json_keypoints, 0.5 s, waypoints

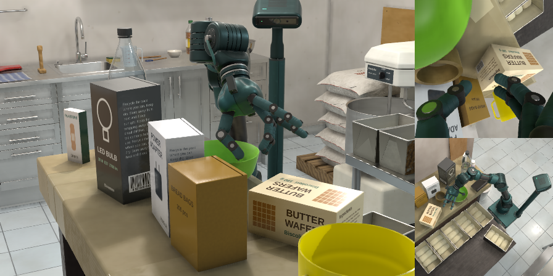R 603 -281 1331, 63 -9 -77, 51 80 31, 32, tips 0 -27 144, 35 103 129, 12 23 147, -12 23 147, -35 103 129. Camera 1603 -830 1697, -87 40 -29, 42 91 -2
{"arm": {"points": [528.0, -269.8, 1424.1, 589.9, -301.7, 1323.1, 616.2, -260.2, 1339.3], "thumb": [0.0, -27.2, 144.1], "index": [34.5, 102.7, 129.1], "middle": [11.5, 22.8, 146.7], "ring": [-11.5, 22.8, 146.7], "little": [-34.5, 102.7, 129.1]}}

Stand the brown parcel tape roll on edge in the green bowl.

{"arm": {"points": [515.0, -320.1, 1405.4, 572.1, -355.5, 1302.6, 588.8, -306.3, 1308.2], "thumb": [0.0, -26.3, 144.4], "index": [34.5, 102.9, 129.5], "middle": [11.5, 23.5, 146.9], "ring": [-11.5, 23.6, 146.9], "little": [-34.5, 102.8, 129.5]}}
